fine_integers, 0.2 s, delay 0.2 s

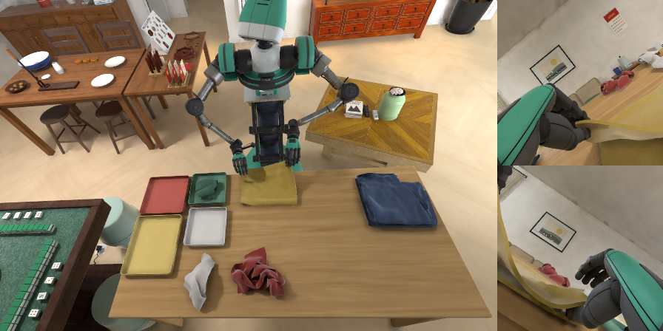R 505 -143 42, 86 18 -47, 46 10 88, 40, tips 15 19 124, 21 74 125, 4 75 125, -12 75 121, -27 77 109. L 509 89 112, 69 -10 -72, -71 10 -69, 0, tips 15 -36 125, 23 -50 126, 3 -51 125, -12 -47 122, -28 -49 109. Base. Camera 1280 -20 1108, -61 -8 -79, -1 100 -9
50459,-14330,4208,14187,17487,10496,4021,1487,1929,12409,2076,7443,12541,433,7458,12547,-1227,7514,12127,-2748,7725,10875,50904,8873,11230,-16576,19152,-7681,0,1521,-3595,12528,2308,-5047,12568,301,-5124,12549,-1224,-4682,12188,-2798,-4913,10873,0,0,0

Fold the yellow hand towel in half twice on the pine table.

49960,-13843,4273,14183,17488,10496,4020,1530,1873,12451,2061,7467,12504,445,7521,12485,-1223,7516,12124,-2740,7729,10872,50902,8876,11232,-16578,19154,-7680,0,1781,-6038,11570,1972,-3669,11956,407,-4528,12270,-1224,-4746,12189,-2783,-4901,10868,-22,0,-1
